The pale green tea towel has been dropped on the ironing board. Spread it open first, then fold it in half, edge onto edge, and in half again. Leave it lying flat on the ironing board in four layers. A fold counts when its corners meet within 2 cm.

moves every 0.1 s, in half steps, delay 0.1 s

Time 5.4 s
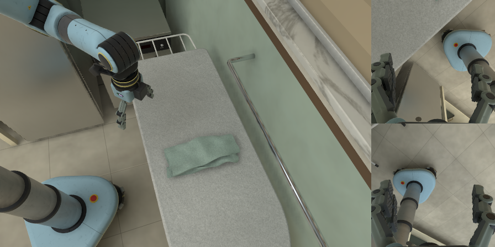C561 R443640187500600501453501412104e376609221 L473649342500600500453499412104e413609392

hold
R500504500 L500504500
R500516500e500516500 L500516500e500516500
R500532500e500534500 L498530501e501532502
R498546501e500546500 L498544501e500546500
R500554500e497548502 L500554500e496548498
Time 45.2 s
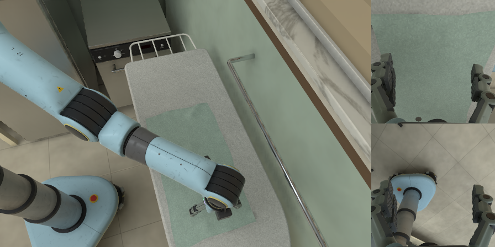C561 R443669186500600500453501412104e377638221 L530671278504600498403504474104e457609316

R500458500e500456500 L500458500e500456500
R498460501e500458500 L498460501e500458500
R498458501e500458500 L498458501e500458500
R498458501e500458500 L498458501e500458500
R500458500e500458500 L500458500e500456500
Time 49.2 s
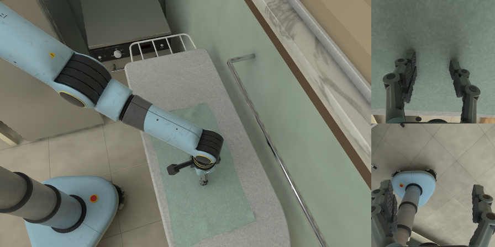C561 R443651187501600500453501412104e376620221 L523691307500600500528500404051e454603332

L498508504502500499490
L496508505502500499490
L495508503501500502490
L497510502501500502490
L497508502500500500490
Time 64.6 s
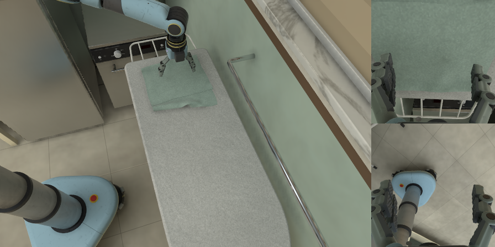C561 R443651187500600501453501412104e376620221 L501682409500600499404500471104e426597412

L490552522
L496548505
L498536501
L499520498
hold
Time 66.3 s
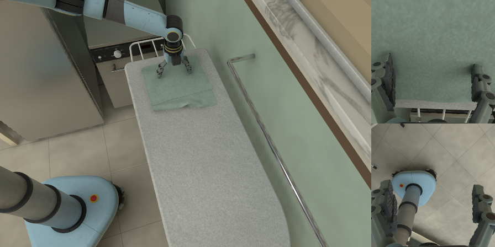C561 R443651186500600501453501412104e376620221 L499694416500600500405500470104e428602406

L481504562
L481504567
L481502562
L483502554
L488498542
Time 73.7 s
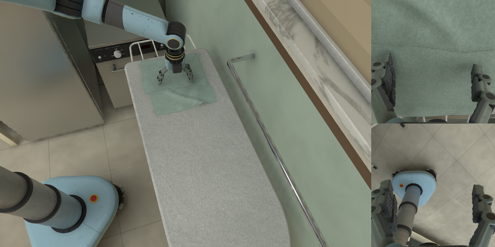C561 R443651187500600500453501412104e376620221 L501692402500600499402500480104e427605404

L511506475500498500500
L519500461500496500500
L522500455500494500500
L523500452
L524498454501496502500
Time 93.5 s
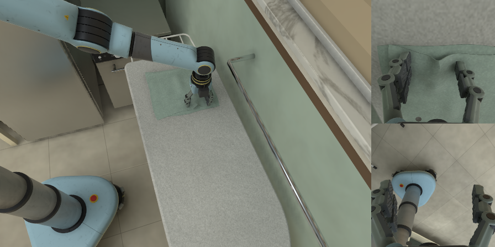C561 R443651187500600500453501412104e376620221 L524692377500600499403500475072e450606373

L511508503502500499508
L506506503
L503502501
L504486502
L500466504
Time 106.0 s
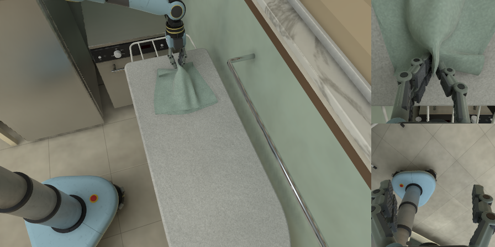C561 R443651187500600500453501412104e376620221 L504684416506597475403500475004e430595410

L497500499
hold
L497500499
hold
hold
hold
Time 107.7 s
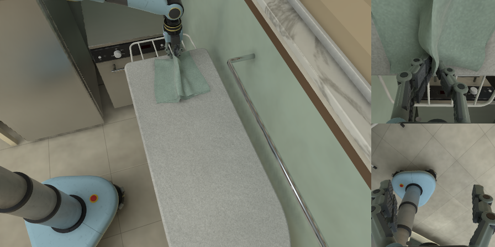C561 R443651187500600500453501412104e376620221 L499687434500600499403500475004e430595411

L495502512
L499500505
L498500501
hold
hold
L500502500500500500522
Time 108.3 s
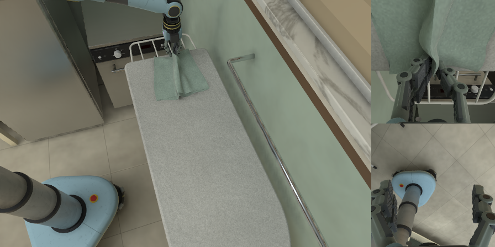C561 R443651187500600500453501412104e376620221 L498687435500600500403500475004e431595410

L500504500500500500540
L499504498500500500540
L500502496500500500532
L505502481
L510502462
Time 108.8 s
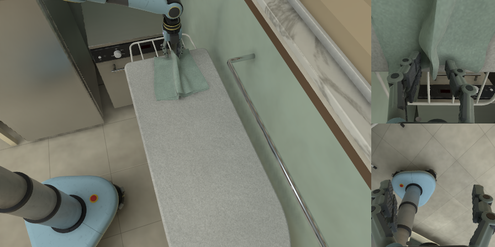C561 R443651187500600500453501412104e376620221 L498688435500600500403500475051e431596409

L513504444
L513504435
L513504435
L513502439
L511504447
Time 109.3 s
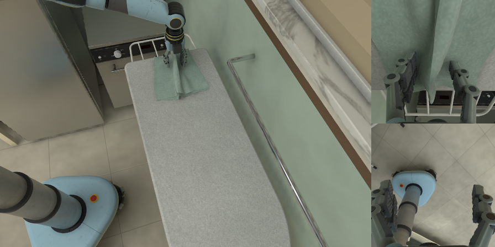C561 R443651187500600500453501412104e376620221 L501689420500600500403500475050e429600407

L509502460
L505500476
hold
hold
hold
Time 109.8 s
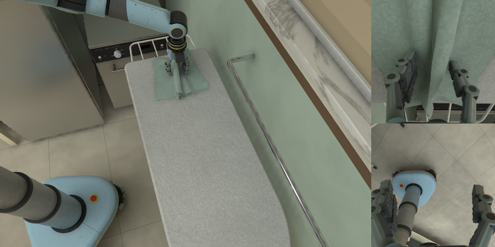C561 R443651187500600500453501412104e376620221 L503689413500600500403500475050e430601406

L498500501500500500488
L496500500500500500476
L495500499
L495498499
hold
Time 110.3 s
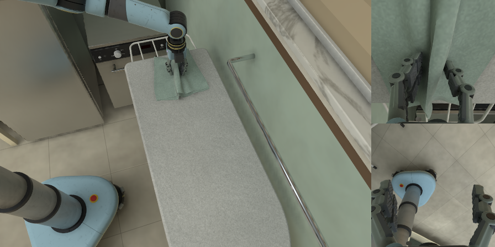C561 R443651187500600500453501412104e376620221 L502689413500600500403500475026e429601406

hold
hold
L497500499500500500490
L497500499500500500490
L500500500500500500490
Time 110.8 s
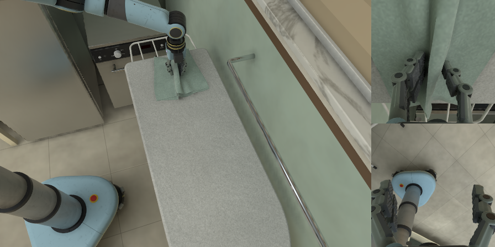C561 R443651187500600500453501412104e376620221 L502689413500600500403500475016e428601407

L500498500500500500497
hold
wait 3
L500500500
hold
hold
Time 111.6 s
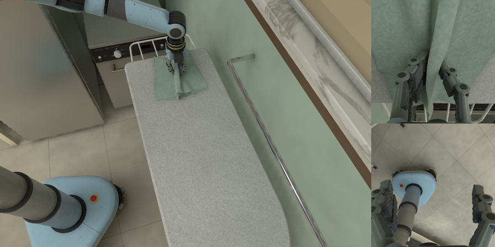C561 R443651187500600500453501412104e376620221 L502689413500600500403500475013e429601407

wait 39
L500500500500500500493
L498500501500500500493
L498498501500500500493
L500498500
hold
hold
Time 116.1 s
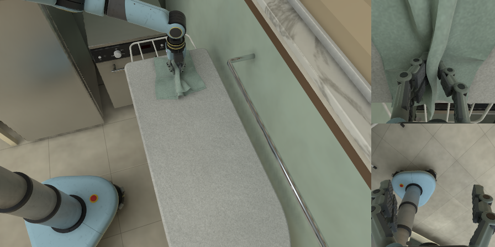C561 R443651187500600500453501412104e376620221 L502689413500600500403500475005e429601407

hold
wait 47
L498480497
L497458490
L496440481
L492432470
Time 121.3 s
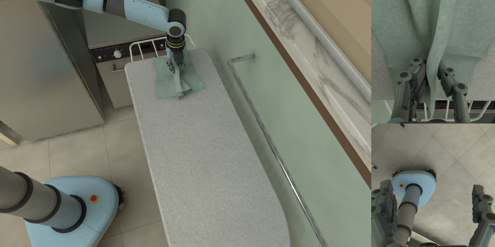C561 R443651187500600501453501412104e376620221 L502684412500600500403500475005e427597412

L487432459
L485436451497498499500
L481442444
L478446439498496501500
L475454434
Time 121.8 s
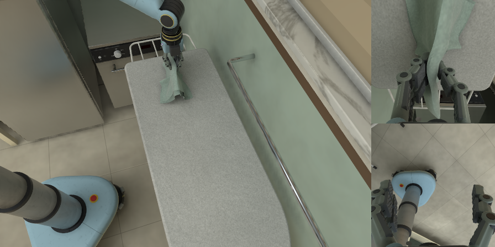C561 R443651187500600500453501412104e376620221 L498668401501600501403501474005e425582421

L472460433498498501500
L472468436
L473474442
L477480453
L483486466
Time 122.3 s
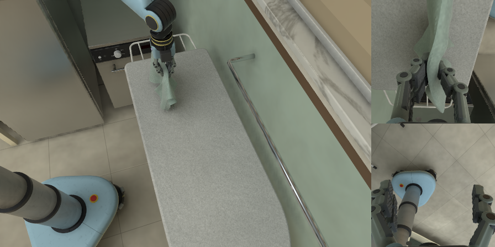C561 R443651187500600500453501412104e376620221 L491660385501600501404501472005e426575424

L491492480
hold
L499498498
hold
hold
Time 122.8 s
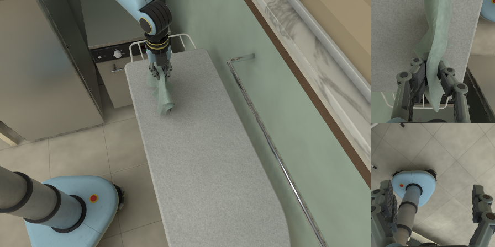C561 R443651187500600500453501412104e376620221 L489659382500600500404501472005e426575424

hold
hold
hold
L502498499
hold
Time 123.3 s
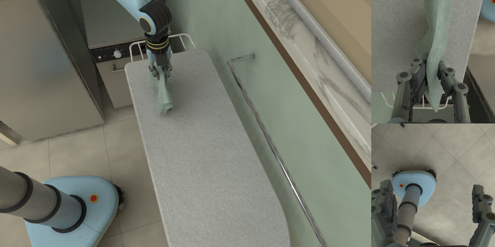C561 R443651187500600500453501412104e376620221 L489659382500600500404500472005e426575424

hold
hold
hold
hold
hold
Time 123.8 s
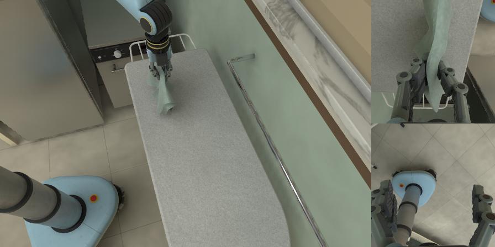C561 R443651187500600500453501412104e376620221 L489658382500600500404500472005e426575424

hold
L480496489
L464496477
L467506475
L491520484498498501500
L526530501
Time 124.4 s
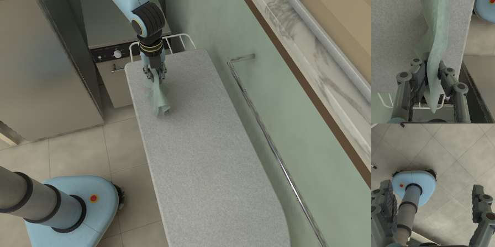C561 R443651187500600501453501412104e376620221 L484659378501600500404501472005e425575424

L553536515500498500500
L565536524
L567534528
L567532531
L567536531502498499500
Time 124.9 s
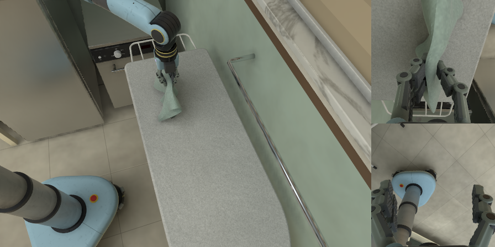C561 R443651187500600500453501412104e376620221 L498668382500600499404500471005e426598411

L564540530
L561544529
L555546530
L548546527
L538540522
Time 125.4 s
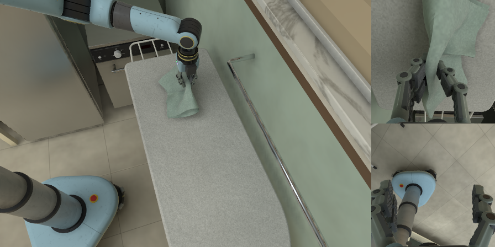C561 R443651187500600500453501412104e376620221 L514679389499600499404499471005e437606394

L528532516503500498500
L516518511
L506506506
hold
hold
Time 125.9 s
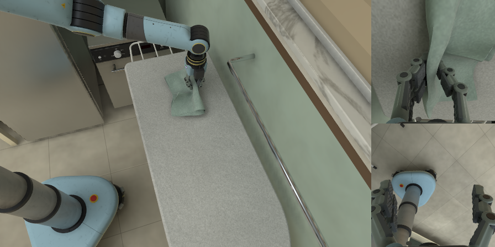C561 R443651187500600500453501412104e376620221 L519685391500600500404500471005e442606388

hold
hold
hold
L506510503
L513520506
L513524506
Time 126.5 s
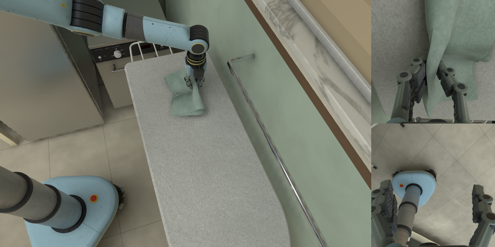C561 R443651187500600500453501412104e376620221 L520686392500600500404500470005e445605386

L509520507
L496514500
L483510498502500499490
L475508496
L473508497
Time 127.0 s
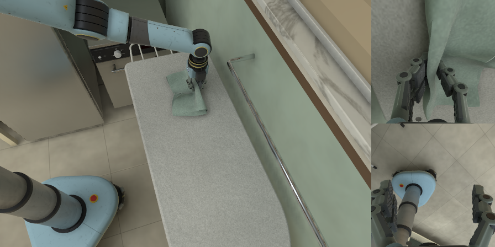C561 R443651186500600501453501412104e376620221 L520689392501600500404501471004e444606386

L476506495
L477506497
L483506498
hold
hold
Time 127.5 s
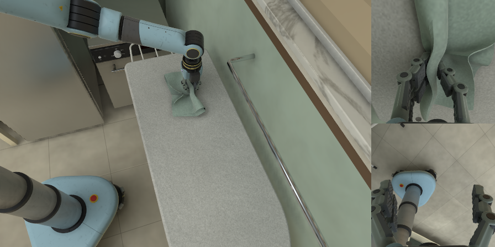C561 R443651187500600501453501412104e376620221 L516689391502600500404502471004e439608389

hold
hold
L491484493
L489460485
L488434475
L482420464498500501500
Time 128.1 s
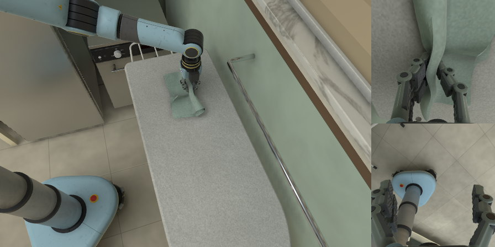C561 R444651187500600501453501412104e376620221 L515684390501600501404501470004e436607394

L470414453
L458418444
L448426438
L438436434
L428448433
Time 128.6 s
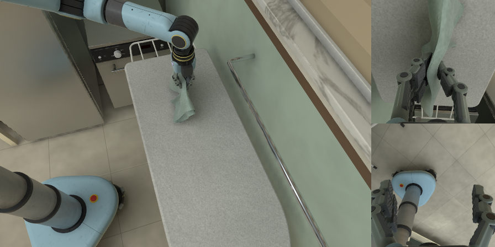C561 R443651187500600501453501412104e376620221 L505664377502600501405502470004e429602406

L419460434
L412476436
L407488441
L404500443
L403506445498500504500
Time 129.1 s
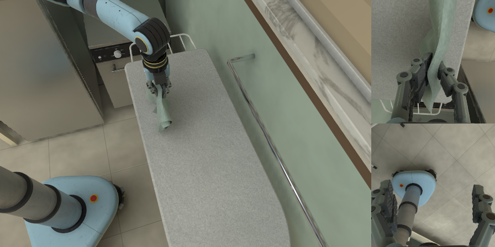C561 R443651187500600501453501412104e376620221 L484657362502600501405502470004e421600412

L404518447
L409526451
L422536462
L440540473
L457540481
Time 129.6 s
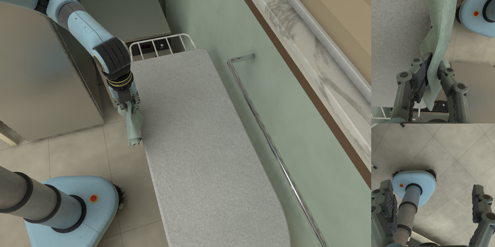C561 R443651187500600501453501412104e376620221 L463663351501600501405501470004e406611407

L469534486
L483518491
L494506497
hold
hold
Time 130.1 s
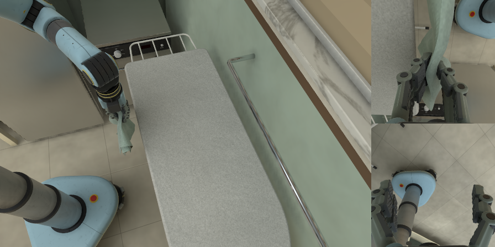C561 R443651187500600501453501412104e376620221 L458669348500600500405500470004e400616403

hold
hold
hold
hold
hold
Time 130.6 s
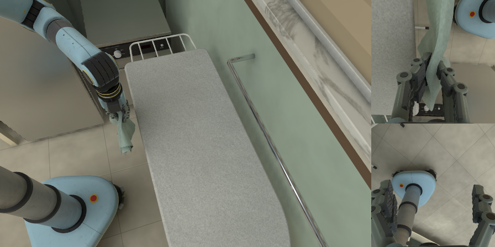C561 R443651187500600500453501412104e376620221 L458669348500600500405500470004e400616403

hold
hold
hold
hold
hold
L500522500
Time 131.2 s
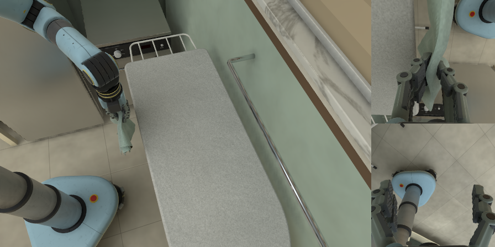C561 R443651187500600500453501412104e376620221 L458669348500600500405500470004e400616403

L502544503
L507560505
L517558509
L531548514
L547536521
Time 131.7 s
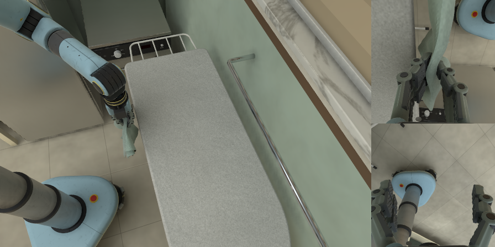C561 R443651187500600500453501412104e376620221 L461682350500600500405500470004e398620398

L557520527
L561510529
L562504531
L560502532
L561500534
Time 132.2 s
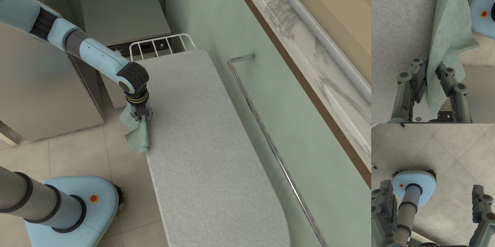C561 R443651187501600500453501412104e376620221 L476686357499600500405499470004e408619397

L560500535
L560500535
L558500536
L558500536
L557500538
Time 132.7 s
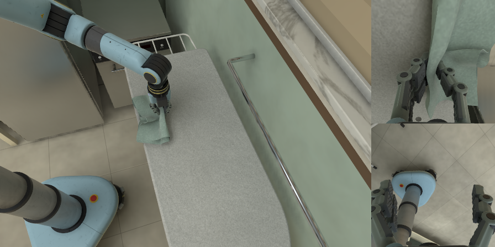C561 R443651187500600500453501412104e376620221 L492686365499600500405499470004e419616396

L557500538
L555500539
L553500539
L552500537
L544500532
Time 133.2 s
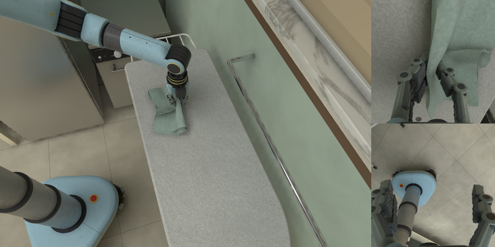C561 R443651187500600500453501412104e376620221 L506687375499600499405499470004e430613392

L534500526
L518500515
L507500505
hold
hold
hold
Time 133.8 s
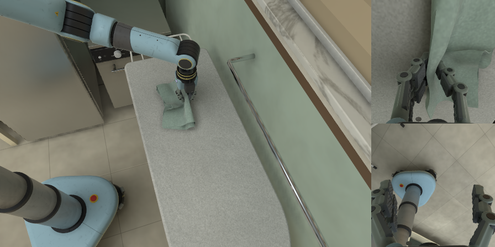C561 R443651187500600501453501412104e376620221 L511687378500600500404500470004e434612389

hold
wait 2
L500498500500500500520
L500496500500500500536
L500494500
L498496504
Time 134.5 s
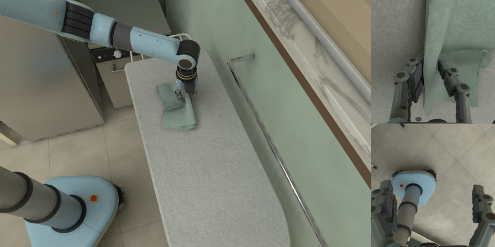C561 R443651187500600500453501412104e376620221 L511686378500600500404500470030e434612390

L492496526
L484498549
L479496568
L476498570
L479496563
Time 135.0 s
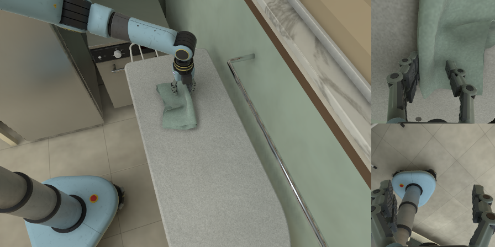C561 R443651187500600501453501412104e376620221 L508686390500600500404500470040e431607398

L484498549
L491498528
hold
hold
hold
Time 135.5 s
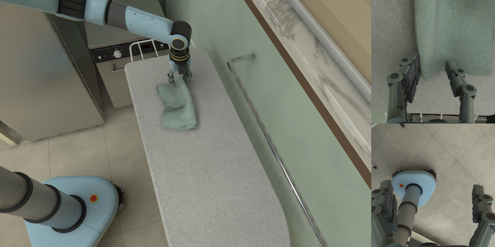C561 R443651187500600500453501412104e376620221 L505686397500600500404500470040e429605403

L502510499
L500520500502500499490
L497518499
L495508499500500500481
L492498498
